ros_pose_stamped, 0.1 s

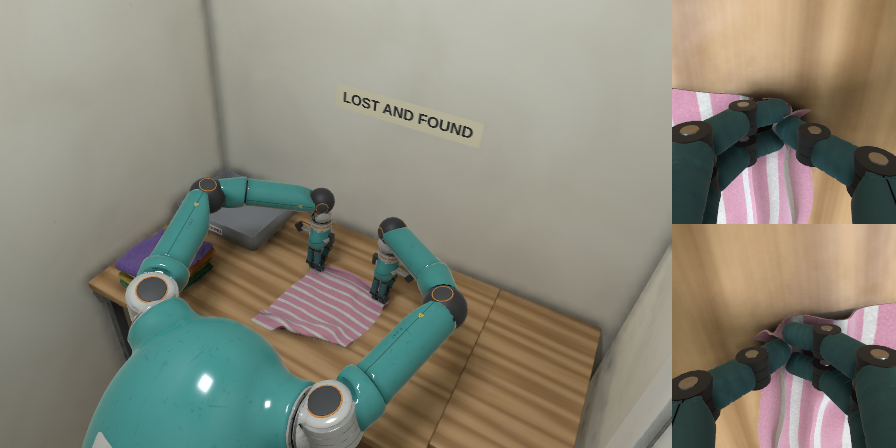R 603 -70 815, 0 0 -100, -100 3 0, 0, tips 0 -5 141, 12 7 144, -12 7 144. L 599 147 814, 1 0 -100, 100 6 1, 0, tips 0 4 141, 12 -6 143, -12 -6 144. Base. Camera -332 -502 1885, 65 42 -63, 57 -82 4
right_pose: {position: {x: 0.6025, y: -0.0698, z: 0.8149}, orientation: {x: -0.698, y: 0.716, z: 0.000, w: 0.001}}
right_gripper: {position: 0.0000}
right_thumb: {thumb_x: 0.0000, thumb_y: -0.0047, thumb_z: 0.1411}
right_index: {index_x: 0.0115, index_y: 0.0070, index_z: 0.1441}
right_middle: {middle_x: -0.0115, middle_y: 0.0073, middle_z: 0.1443}
left_pose: {position: {x: 0.5989, y: 0.1471, z: 0.8143}, orientation: {x: 0.686, y: 0.727, z: 0.001, w: 0.003}}
left_gripper: {position: 0.0000}
left_thumb: {thumb_x: 0.0000, thumb_y: 0.0036, thumb_z: 0.1408}
left_index: {index_x: 0.0115, index_y: -0.0056, index_z: 0.1433}
left_middle: {middle_x: -0.0115, middle_y: -0.0064, middle_z: 0.1438}
base: {forward: 0.0000, left: 0.0000, turn_left: 0.000}

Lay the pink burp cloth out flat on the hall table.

right_pose: {position: {x: 0.5985, y: -0.0702, z: 0.8194}, orientation: {x: -0.698, y: 0.716, z: -0.005, w: 0.004}}
right_thumb: {thumb_x: 0.0000, thumb_y: 0.0148, thumb_z: 0.1296}
right_index: {index_x: 0.0115, index_y: -0.0102, index_z: 0.1355}
right_middle: {middle_x: -0.0115, middle_y: -0.0109, middle_z: 0.1350}
left_pose: {position: {x: 0.5951, y: 0.1457, z: 0.8188}, orientation: {x: 0.689, y: 0.725, z: 0.005, w: 0.004}}
left_thumb: {thumb_x: 0.0000, thumb_y: -0.0164, thumb_z: 0.1287}
left_index: {index_x: 0.0115, index_y: 0.0100, index_z: 0.1352}
left_middle: {middle_x: -0.0115, middle_y: 0.0105, middle_z: 0.1355}
base: {forward: 0.0001, left: 0.0000, turn_left: 0.000}
